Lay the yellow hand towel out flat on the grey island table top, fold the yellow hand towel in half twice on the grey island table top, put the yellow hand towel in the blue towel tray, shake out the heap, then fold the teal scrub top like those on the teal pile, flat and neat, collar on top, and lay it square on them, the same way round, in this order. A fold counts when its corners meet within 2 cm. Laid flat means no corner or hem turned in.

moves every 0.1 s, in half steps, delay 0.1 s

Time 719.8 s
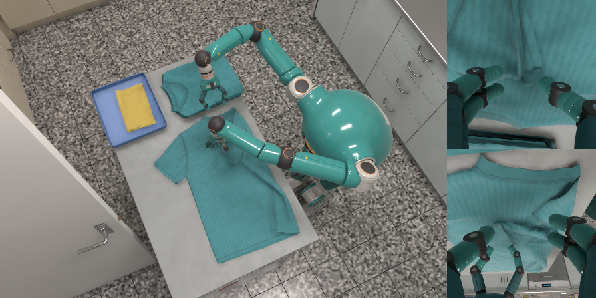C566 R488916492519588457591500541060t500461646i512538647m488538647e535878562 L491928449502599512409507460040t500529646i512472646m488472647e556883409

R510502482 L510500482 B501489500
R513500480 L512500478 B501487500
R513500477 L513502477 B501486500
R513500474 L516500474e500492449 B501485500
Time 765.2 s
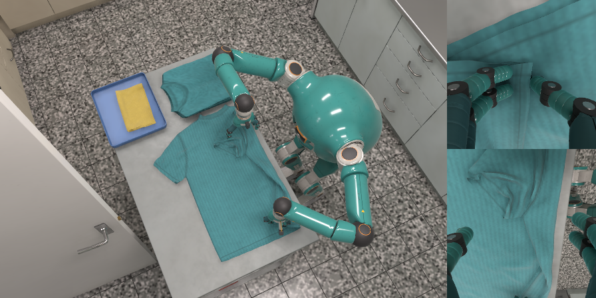C566 R517905452500600500591501541109t500436645i512563647m488563647e497868521 L551943361501600500400501503015t500517645i512484646m488485646e620886334

Lt500495500i500504500m500504500
Li500504500m500504500
Lt500497499i500501500m500502500
Lt500491496i500506497m500507497
Lt500485493i500511496m500512495
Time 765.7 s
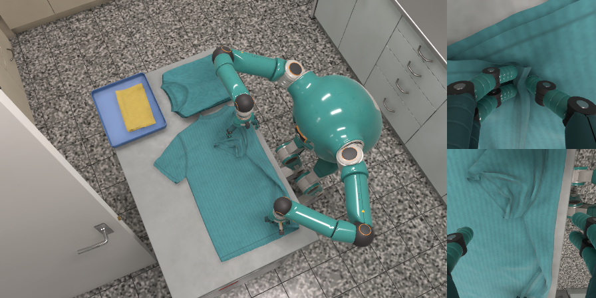C566 R517905452500600500591501541109t500436645i512563647m488563647e497868521 L551943361501600500400501503008t500513645i512487646m488488647e620886334

Lt500485493i500512496m500512495
hold
Lt500489495i500508497m500509497
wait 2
Li500509496m500510496
Lt500489494
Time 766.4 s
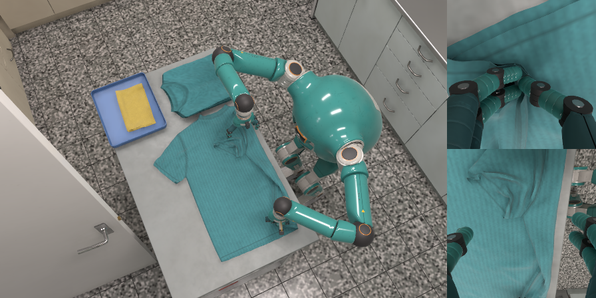C566 R517905452500600500591501541109t500436645i512563647m488563647e497868521 L551943361501600500400501503000t500505643i512493645m488493645e620886334

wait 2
L500492497
L501484496501502501500
L503478494
L505480494500500500500e509486502
L503480494
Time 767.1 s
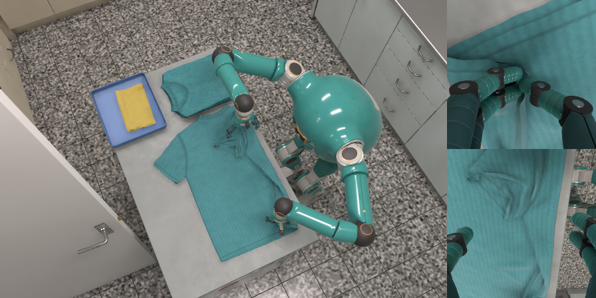C566 R517905452500600500591501541109t500436645i512563647m488563647e497869520 L551939361500600501400500504000t500505643i512493645m488493645e622884334

L501480496
L501488496
hold
L500500500
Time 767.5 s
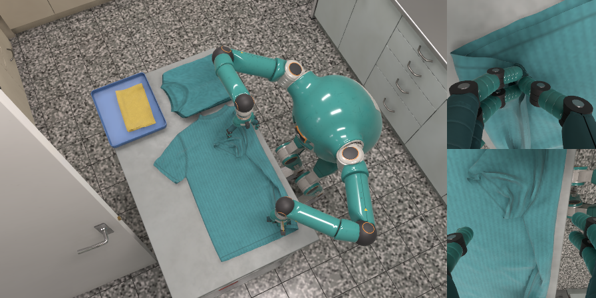C566 R517905452500600500591501541109t500436645i512563647m488563647e497869520 L552936360500600500400500503000t500505643i512493645m488493645e622883334

hold
L500500500
L504500493500494500500
L508500488500488500500
L511498485500486500500
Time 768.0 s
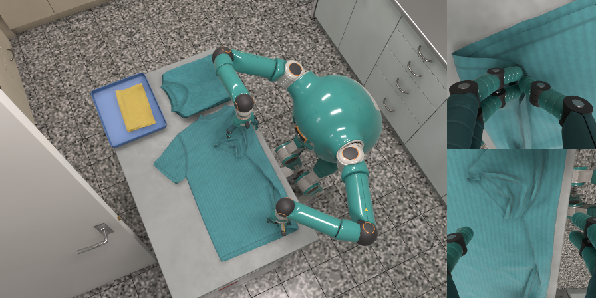C566 R517905452500600500591501541109t500436645i512563647m488563647e497869520 L553936358500600500400500499000t500505643i512493645m488493645e623883334

L509498484500486500500
L509498484500486500500
L508498485500486500500
L506500487500486500500
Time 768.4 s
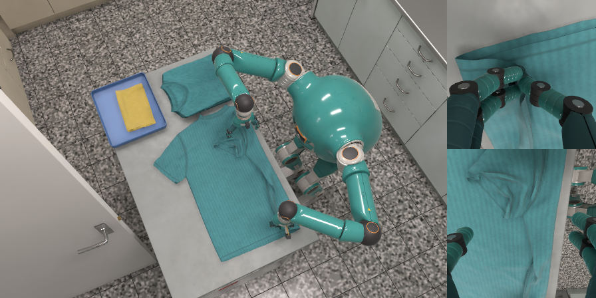C566 R517905452500600500591501541109t500436645i512563647m488563647e497869520 L555936355500600500401500489000t500505643i512493645m488493645e626882334

L505506486500486500500
L505508486499486499500
L505510488499486499500
L505510488500486500500
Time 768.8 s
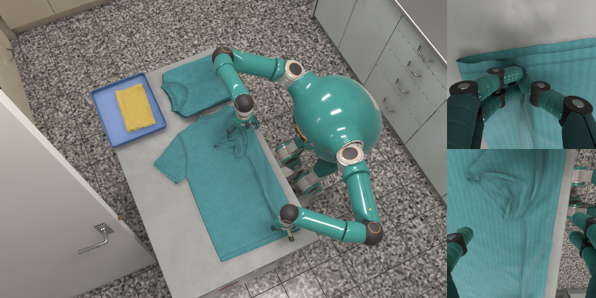C566 R517905452500600500591501541109t500436645i512563647m488563647e497869520 L556937352500600500402500478000t500505643i512493645m488493645e628882334

L505510488500488500500
L504506493499492501500
hold
hold
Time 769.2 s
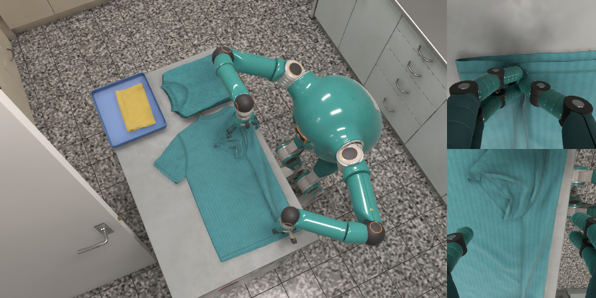C566 R517905452500600500591501541109t500436645i512563647m488563647e497869520 L556939351500600500404500472000t500505643i512493645m488493645e630882335

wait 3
L499504499501498499500
L497508497501496499500
L496512496500496500500
L496512496500496500500
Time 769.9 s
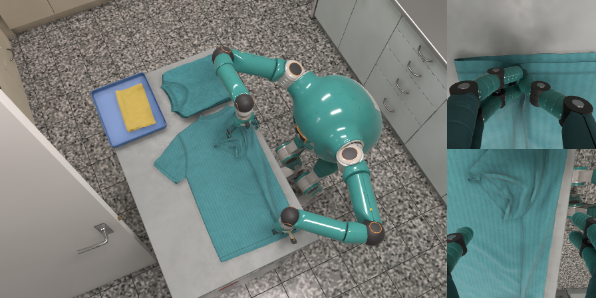C566 R517905452500600500591501541109t500436645i512563647m488563647e497869520 L556940350500600500404500471000t500505643i512493645m488493645e629883334

L496512496
L494512497500498500500
hold
hold
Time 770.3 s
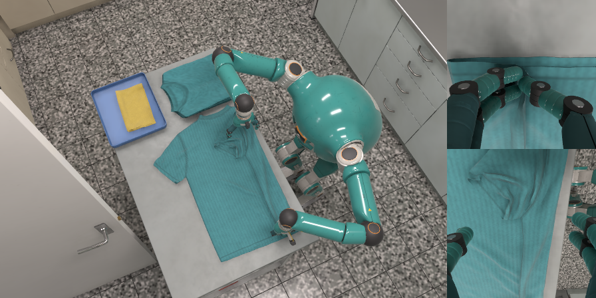C566 R517905452500600500591501541109t500436645i512563647m488563647e497869520 L555942350500600500405500469000t500505643i512493645m488493645e628884334

hold
L499500499
L496498499t500494497i500504498m500505497
L494494500t500507501i500494501m500494500
L496492499t500509502i500493502m500493501
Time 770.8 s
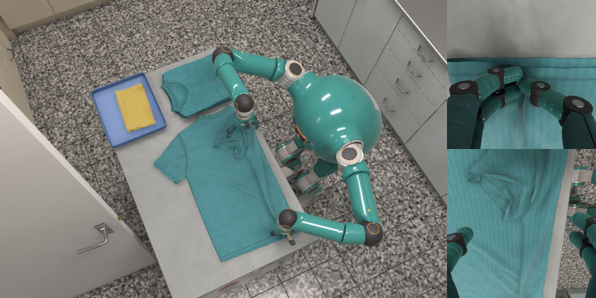C566 R517905452500600500591501541109t500436645i512563647m488563647e497869520 L554942350500600500405500469000t500506643i512493645m488493645e627884334

L497488497t500518503i500486502m500485502
L497484497t500509502i500494501m500493502
L496484499t500510501i500491501m500491501
L496482499t500503500i500496500m500496500
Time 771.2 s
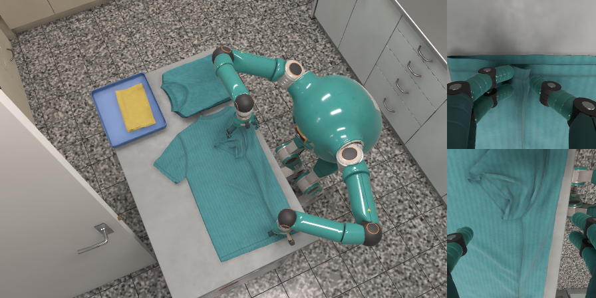C566 R517905452500600500591501541109t500436645i512563647m488563647e497869520 L554939349500600500405500469021t500520646i512482647m488482647e627883334

L497468500t500507500i500492500m500492500
L497454500t500503500i500497500m500497500
L496446502t500507500i500492500m500493500
L496446502t500503500i500497500m500497500
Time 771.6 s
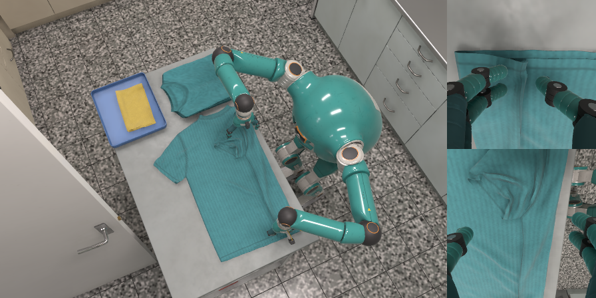C566 R517905452500600500591501541109t500436645i512563647m488563647e497869520 L553933349500600500405500469032t500525646i512476647m488476647e626882334

L496446502t500508500i500492500m500492500e490482505
L496448502
L497468500
L500490500
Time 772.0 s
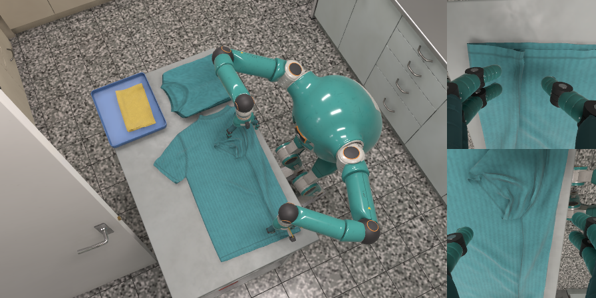C566 R517905452500600500591500541109t500436645i512563647m488563647e497869520 L552921350500600500405500469046t500532646i512469647m488469647e624879335

hold
hold
B501501500
B508504499
B521511496
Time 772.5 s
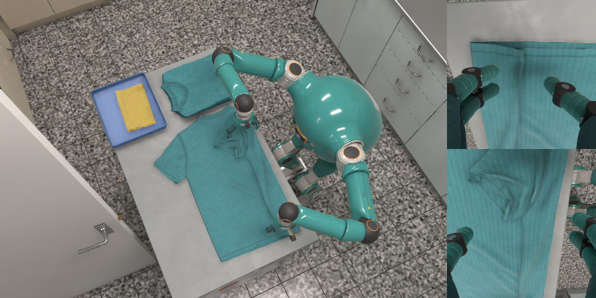C566 R517905451500600500591501541109t500436645i512563647m488563647e497869519 L552919349500600500405500469050t500534646i512467647m488467647e622879334

L496504496500500500500 B535518494
B545522492
B548523492
B543522493
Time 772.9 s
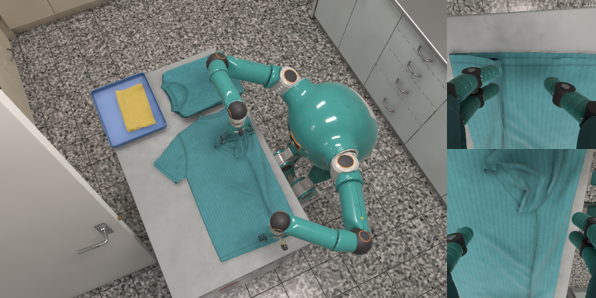C566 R506905439499600500592501539109t500436645i512563647m488563647e486869507 L539920336500600500404500471050t500534646i512467647m488467647e608879319

B532517495
B518509497
hold
hold
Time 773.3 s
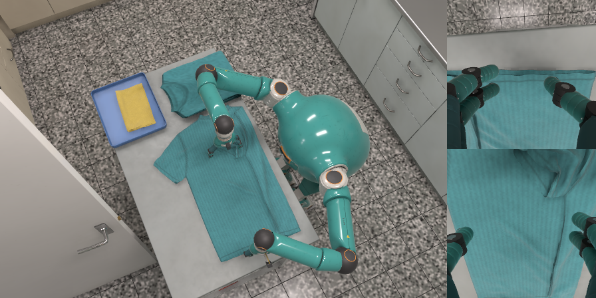C566 R497905429500600500593500538109t500436645i512563647m488563647e480869499 L529920326500600500404500472050t500534646i512467647m488467647e600879310

hold
L500500497
hold
hold
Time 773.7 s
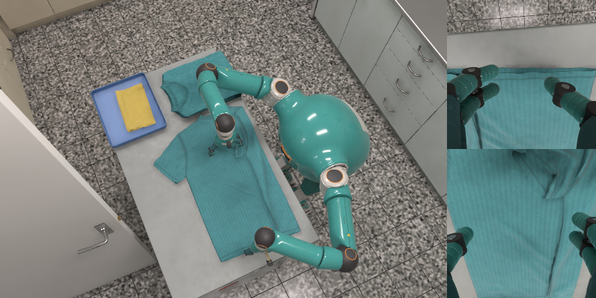C566 R498905430500600500593501538109t500436645i512563647m488563647e480869500 L529920327500600500404500472050t500534646i512467647m488467647e600879311

hold
R467506516t500504500i500496500m500496500e506492529 L483498498i500499500m500499500
R432514533500502500500t500506501i500497501m500497501 L464498495500498500500t500501500
R417516544t500505500i500497500m500498500 L455500497
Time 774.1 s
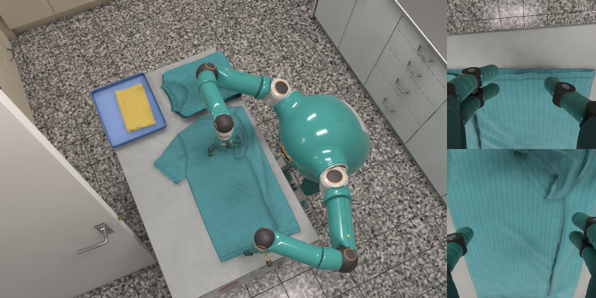C566 R493905432499600500593501538106t500438645i512561647m488561647e481868505 L527919327500600500404500472050t500534646i512467647m488467647e597879311

R420520546500502500500t500505500i500496500m500496500 L456500495500498500500i500499500m500499500
R423520543t500505500i500496500m500496500 L457498494
R423518543500502500500t500502500 L459498495500498500500t500501500i500499500m500499500
R419518542500502500500t500499500i500498500m500498500 L457500496
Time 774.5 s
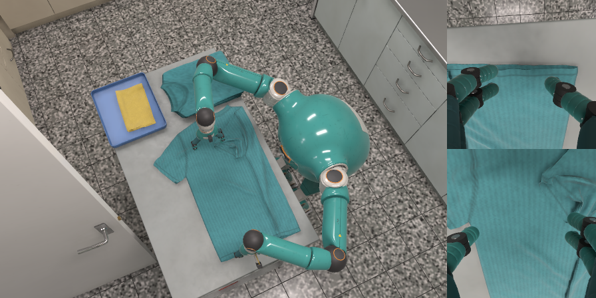C566 R476910442500600499593500537095t500444646i512557647m488557647e481874514 L518919325500600500404500470051t500535646i512466647m488466647e587880312

R417518541501502501500t500506500i500490500m500490500e504510525 L457500494499498501500t500501500i500499500m500499500
R417520541501502501500t500509500i500489500m500489500 L457498494499498501500t500501500
R419518542t500510500i500489500m500489500 L459498495t500501500i500499500m500499500
R420520546499502501500t500507500i500490500m500490500 L459498495500498500500t500501500i500499500m500499500
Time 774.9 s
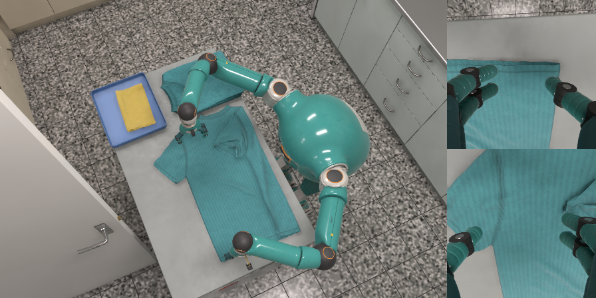C566 R458914451500600500594500535080t500450646i512548647m488548647e481877519 L508919324500600500405500469053t500536646i512466647m488466647e579880315

R420520546499504501500t500505500 L459500495t500501500m500498500
R422520545t500505500 L459500495499498501500i500499500
R428518538501502501500t500506500i500495500m500495500 L459498495m500499500
R456512525t500499500i500497500m500497500 L474498496500498500500
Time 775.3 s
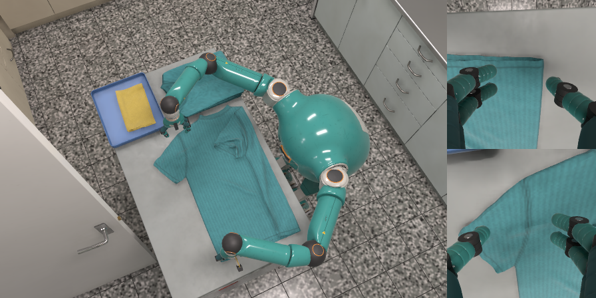C566 R441918460500600499594500533066t500457646i512540647m488540647e481879520 L499919323500600500405500468055t500536646i512465647m488464647e570881318

Rt500504499i500493499m500493499
R500500500t500503500i500498500m500498500
Rt500506499i500496499m500496499
R500504497500502500500t500503500i500498500m500498500 L499504501t500499500i500501500
